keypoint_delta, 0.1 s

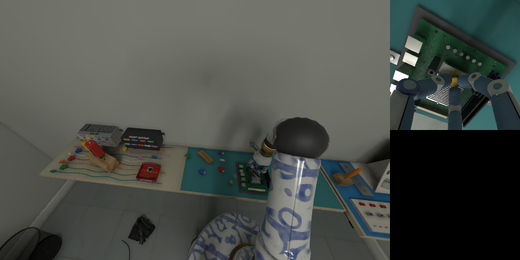R 356 696 382, 0 100 0, 99 0 -14, 10, tips 0 -14 145, 10 7 144, -11 6 145. Base. Head 25 45. Camera 754, 0 71 71, 100 0 0

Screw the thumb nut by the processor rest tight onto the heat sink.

R500499499496500487503500514t500499500i501501500m499501500 B500500500
